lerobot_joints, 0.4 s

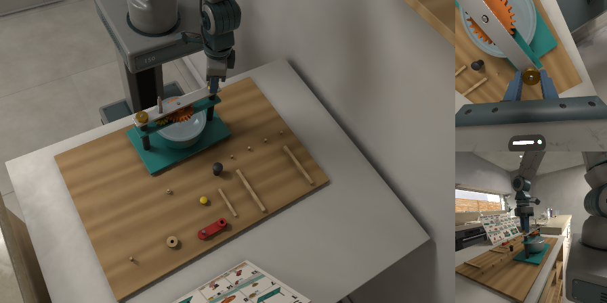R joints -19 10 -16 135 5 35 118, 394 24 190, 0 0 -100, -88 48 0, 29. Torso joints 579. Base. Camera 927 -333 954, -38 33 -87, 50 86 11
{"j1.pos": -19.3, "j2.pos": 10.2, "j3.pos": -16.4, "j4.pos": 134.9, "j5.pos": 4.8, "j6.pos": 35.3, "j7.pos": 118.1, "grip.pos": 26, "t1.pos": 579.0, "forward.pos": 0.0, "left.pos": 0.0, "turn_left.pos": 0.0}

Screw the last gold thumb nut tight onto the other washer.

{"j1.pos": -19.2, "j2.pos": 10.2, "j3.pos": -16.3, "j4.pos": 134.9, "j5.pos": 4.8, "j6.pos": 35.3, "j7.pos": 117.6, "grip.pos": 40, "t1.pos": 579.0, "forward.pos": 0.0, "left.pos": 0.0, "turn_left.pos": 0.0}
